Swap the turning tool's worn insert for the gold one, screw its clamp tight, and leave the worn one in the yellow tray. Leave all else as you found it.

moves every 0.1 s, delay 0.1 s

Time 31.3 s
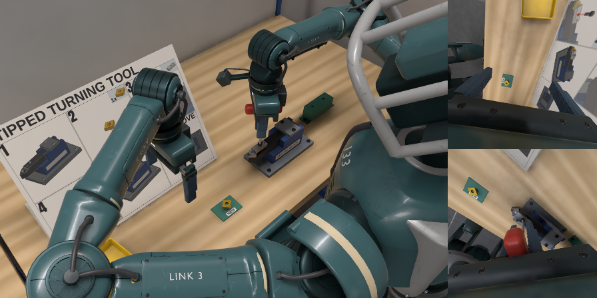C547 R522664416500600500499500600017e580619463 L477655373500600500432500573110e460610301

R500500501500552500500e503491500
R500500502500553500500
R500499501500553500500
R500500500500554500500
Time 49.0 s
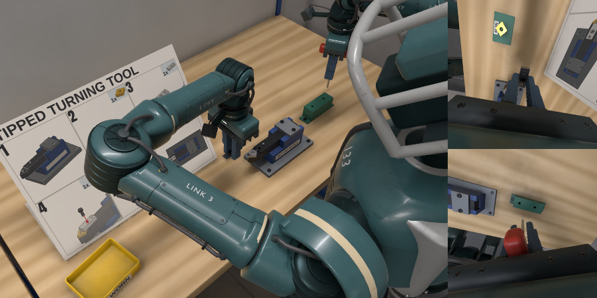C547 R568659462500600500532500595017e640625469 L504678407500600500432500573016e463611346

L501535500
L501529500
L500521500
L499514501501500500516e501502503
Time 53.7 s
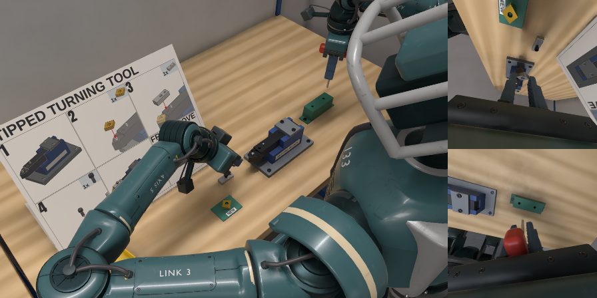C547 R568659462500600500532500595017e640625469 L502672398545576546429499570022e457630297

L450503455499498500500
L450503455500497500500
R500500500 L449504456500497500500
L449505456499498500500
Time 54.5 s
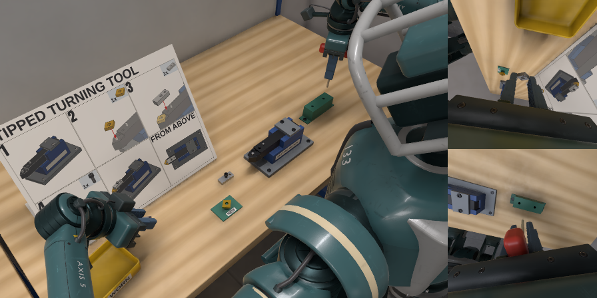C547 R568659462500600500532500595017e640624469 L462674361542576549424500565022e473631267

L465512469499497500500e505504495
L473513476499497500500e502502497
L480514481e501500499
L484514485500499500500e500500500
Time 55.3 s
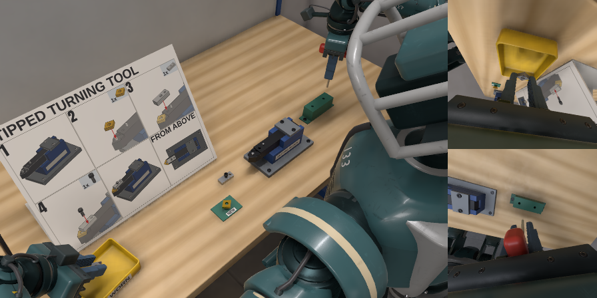C547 R568659462500600500532500595017e640625469 L442683343539576552420500560022e476633264

L502507501
L504514501
L504517502
L504517502
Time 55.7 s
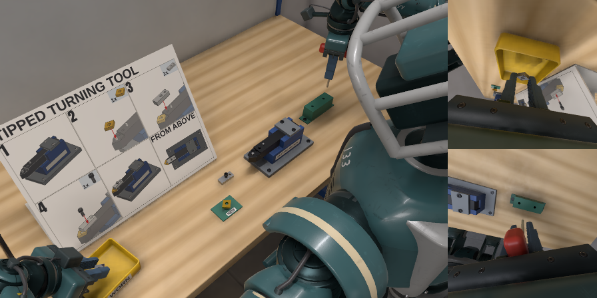C547 R568659462500600500532500595017e640625469 L443687343539576551420500560022e476633264

L503515501
L501511500500500500516
hold
hold
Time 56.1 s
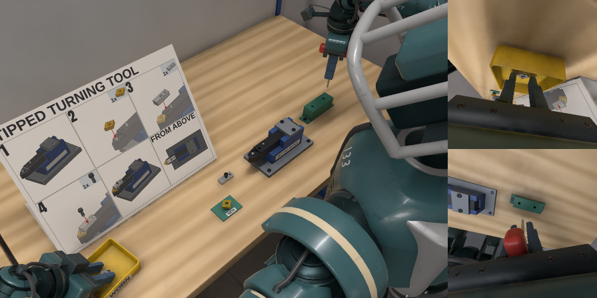C547 R568659462500600500532500595017e640625469 L444692344539576551420500561033e475633265

L500500500
hold
hold
L500486500
L503471502
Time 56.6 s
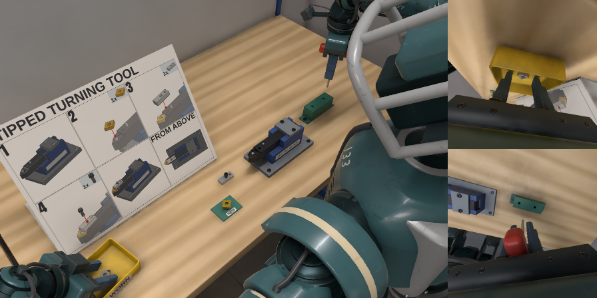C547 R568659462500600500532500595017e640625469 L444690344539576552420500560038e475633264

L513467508
L525471517
L539483527499501500500
L550494534499503501500
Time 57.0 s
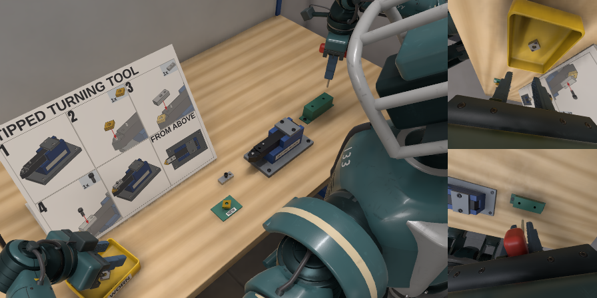C547 R568659462500600500532500595017e639625469 L454678351539577551421500561038e477632262

L555498537499504501500
L556499537498505501500
L556499537498506502500
L555499537498506502500
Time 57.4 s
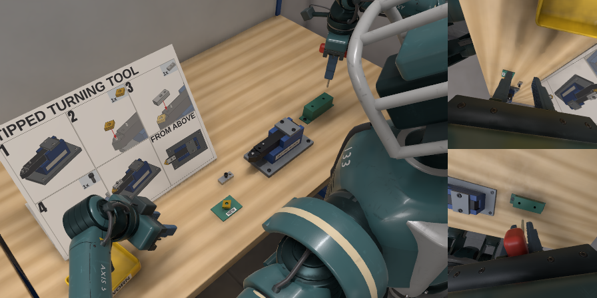C547 R568659462500600500532500595017e639625469 L479678368540580545425500567038e471633269

L554499536499506501500e474502538
L552502533499505501500e475500543
L539509526499504502500
L526517518499503501500
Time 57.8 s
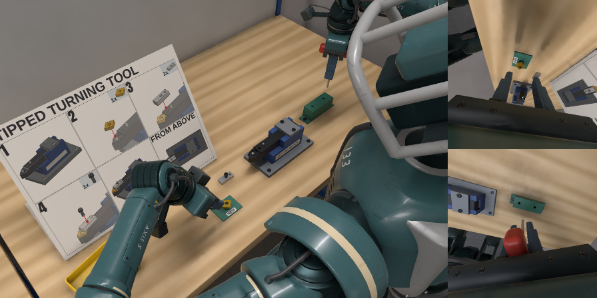C547 R568659462500600500532500595017e640625469 L498679381541581541430500572038e463633282

L515521511
L509520506500501500500
L504512503
hold
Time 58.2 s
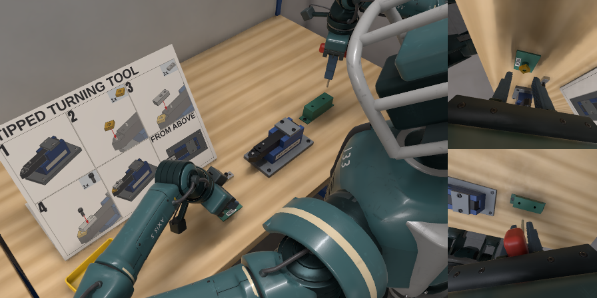C547 R568659462500600500532500595017e639625469 L505687385542582539432500574038e459636292

hold
hold
L500504500
L500508501
L500508501
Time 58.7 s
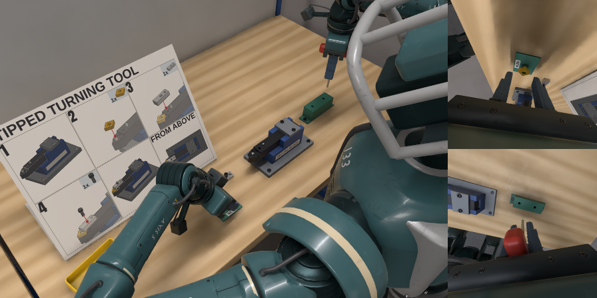C547 R568659462500600500532500595017e639625469 L505689386542582539432500573038e459637293

L500506500
L500503500
hold
hold
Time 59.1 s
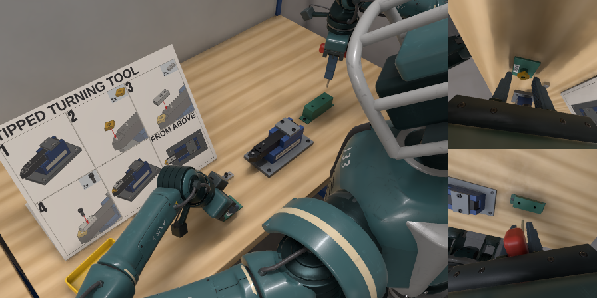C547 R568659462500600500532500595017e639625469 L505690386542582539432500573038e459638293

L500500500500499500462
hold
L500500500500500500500
hold
hold
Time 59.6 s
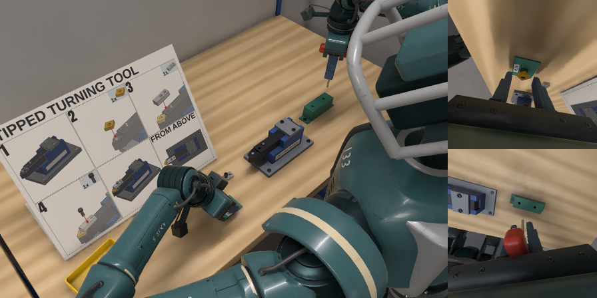C547 R568659462500600500532500595017e639625469 L505690386542582539432500573038e459638293

hold
hold
hold
L500499500
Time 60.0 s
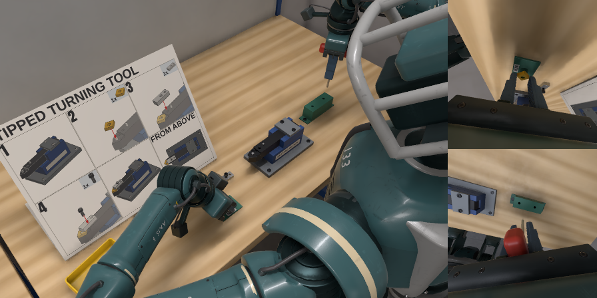C547 R568659462500600500532500595017e639625469 L505690386542582539432500573022e459638293

L500492500
L500486500
L500490499
hold
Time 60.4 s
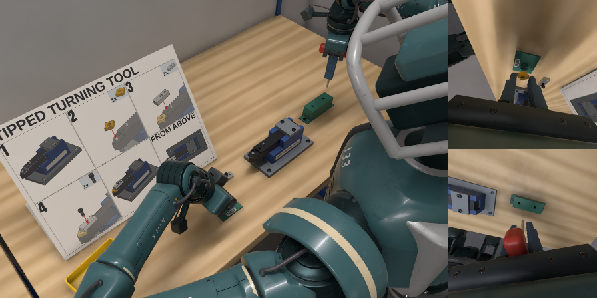C547 R568659462500600500532500595017e639625469 L505687386542582539432500573022e459637293

L500499500
hold
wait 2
L504491507
L508480514
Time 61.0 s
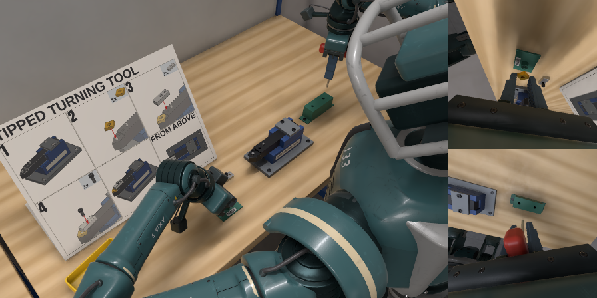C547 R568659462500600500532500595017e639625469 L505686386542582539432500573022e458636294

L512473523
L516472530
L519481534e493491546
L520493536e497493547
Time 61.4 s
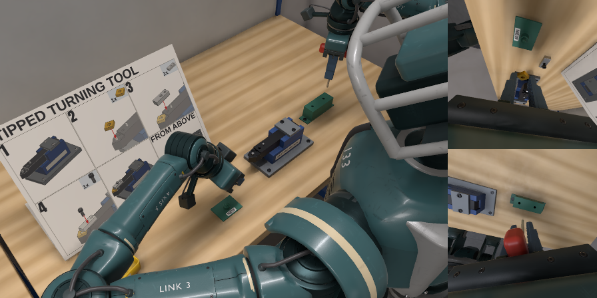C547 R568659462500600500532500595017e639625469 L511675397542582539432500573022e455632311

L518500535e500496544
L515503531
L511505522
L508505512
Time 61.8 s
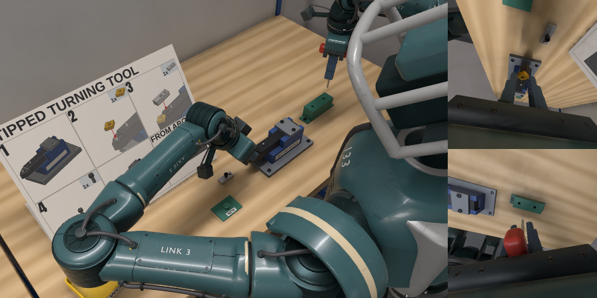C547 R568659462500600500532500595017e639625469 L518675411542582539432500573022e455632327

L505503505
L501501501
hold
hold
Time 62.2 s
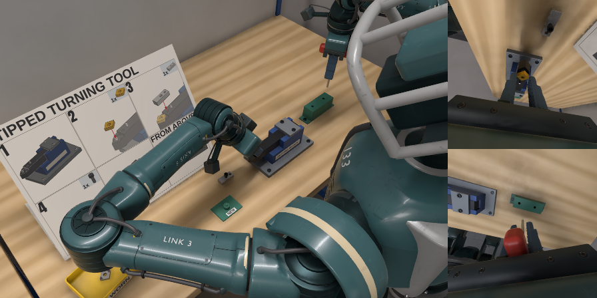C547 R568659462500600500532500595017e639625469 L520676414542582539432500573022e455632329

L501501500
L501502500
L500502500
L500502500
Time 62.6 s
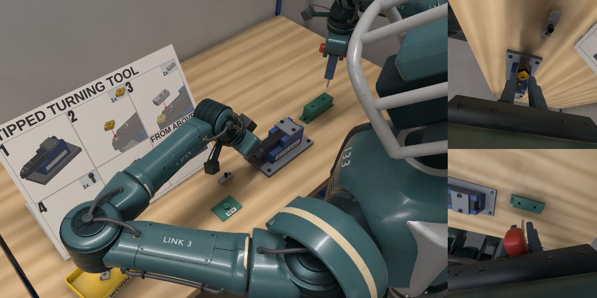C547 R568659462500600500532500595017e639625469 L520677413542582539432500573022e455632329

L500502500
L500503501
L501503501
L501503500
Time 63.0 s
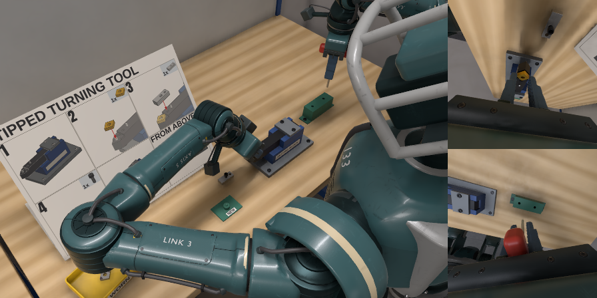C547 R568659462500600500532500595017e639625469 L520678413542582539432500573022e455633329

hold
hold
L501502500
L501503500500500500516
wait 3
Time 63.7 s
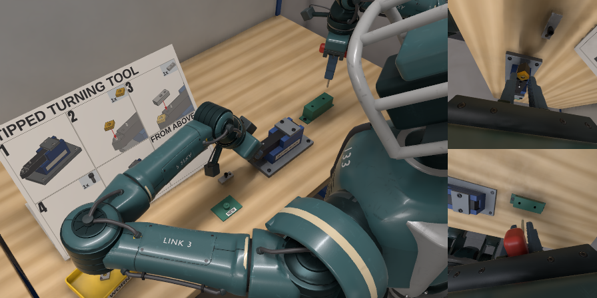C547 R568659462500600500532500595017e639625469 L520678413542582540432499573022e455633329

hold
hold
L499499499499500501494
L493495495495500505500
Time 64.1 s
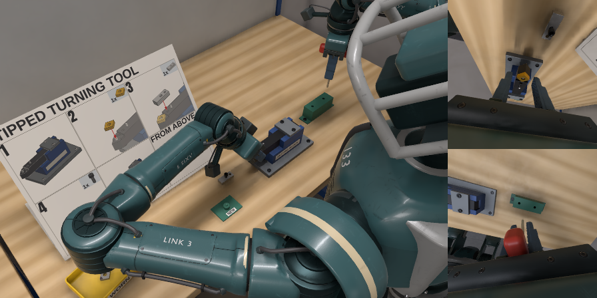C547 R568659462500600500532500595017e640625469 L520679413541582539432500573038e456633329

L486492491491500510500
L481494491489500513500
L479499493488500513500
L479503495488500513500
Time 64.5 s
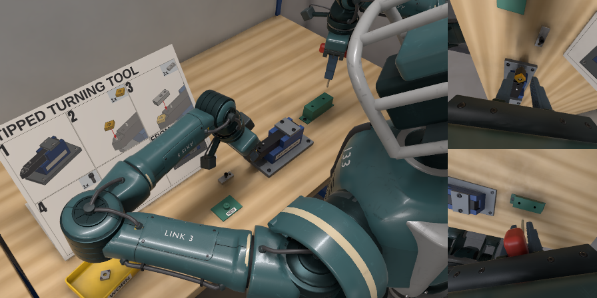C547 R568659462500600500532500595017e639625469 L515676410531591529432499573032e456628332

L480506495488500513500
L483512495488500513500
L486520496489500512500e507494520
L491524497490500511500e507496520
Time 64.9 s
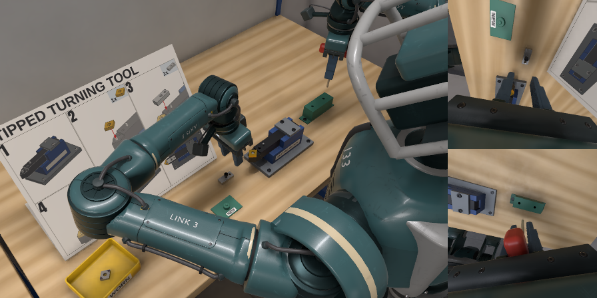C547 R568659462500600500532500595017e639625469 L506679408512599512432500573032e458623339

L496523498492500509500
L499514499496500505500
L500505500
hold
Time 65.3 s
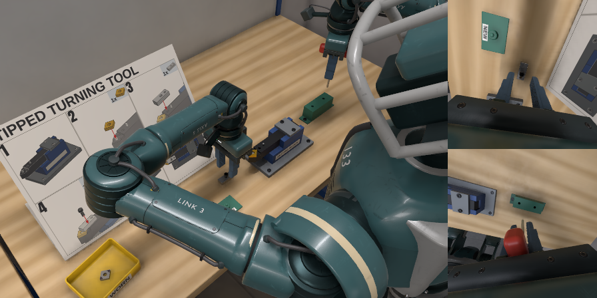C547 R568659462500600500532500595017e640625469 L504688407500600500432500573032e461622346

hold
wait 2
L501508499
L501516499500501500500
L500516500
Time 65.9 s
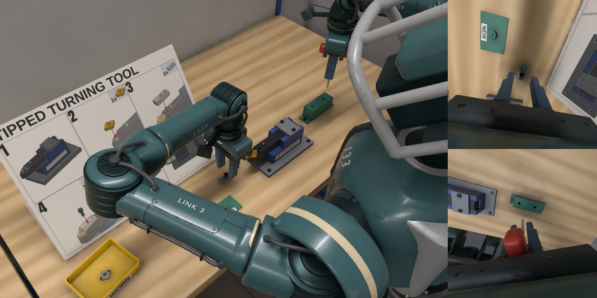C547 R568659462500600500532500595017e640625469 L504691407500600500432500573032e461624347

L500511501
L500506500
hold
hold
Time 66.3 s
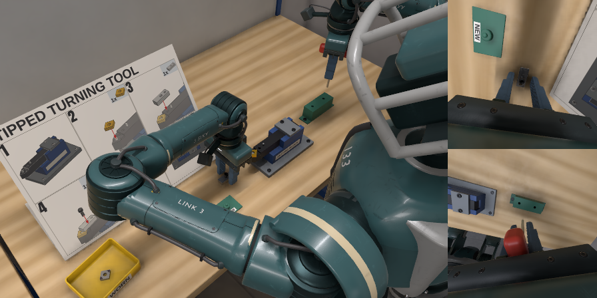C547 R568659462500600500532500595017e640625469 L504695407500600500433500574032e461626347

L500500500500500500468
hold
hold
hold
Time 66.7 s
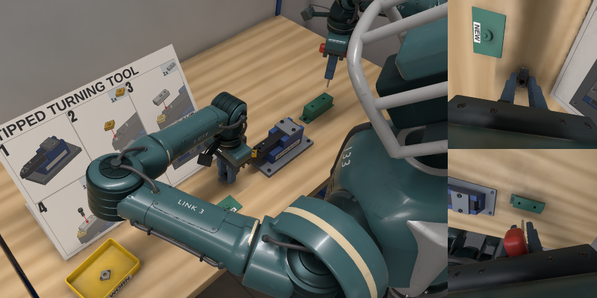C547 R568659462500600500532500595017e640625469 L504695407500600500433500574016e461626347

hold
hold
L500499500
L501496500
L501493500
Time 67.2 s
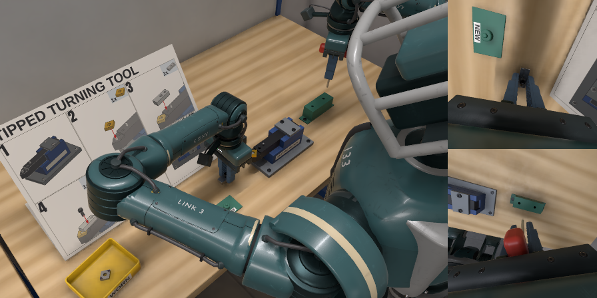C547 R568659462500600500532500595017e640625469 L504695407500600500433500574016e461626347

L500491500
L500490500
L500493500
hold
